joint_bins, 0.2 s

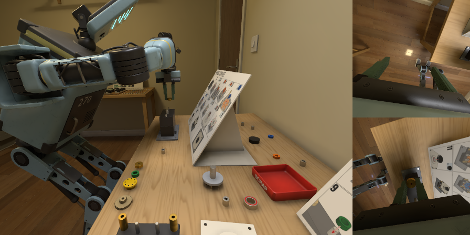R joints 126 8 -80 89 -87 100 -9, 490 23 149, 0 1 -100, 100 0 0, 23. L joints 135 66 -73 109 105 -114 47, 448 362 248, 0 0 -100, 0 -100 0, 110. Torso joints 306. Base. Camera 570 -757 297, -6 95 -30, 100 5 -5

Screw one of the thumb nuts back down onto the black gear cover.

125 141 128 143 128 127 129 40 128 128 128 128 128 128 128 255 128 128 128 128
